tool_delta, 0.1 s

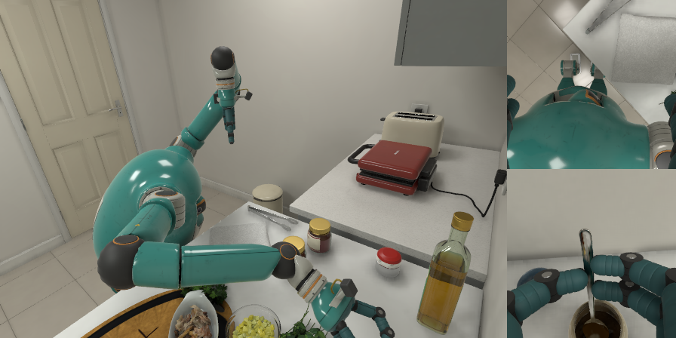R 197 506 300, 70 40 -59, -65 1 -76, 2, tips 0 -12 130, 12 8 131, -12 7 130. L -98 293 926, 0 100 0, 10 0 -99, 126, tips 0 75 145, 12 -74 147, -12 -74 147. Camera 614, -3 43 90, 100 7 0

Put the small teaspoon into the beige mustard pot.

R500501500500500500498t500503498i500499500m500499499 L500500500
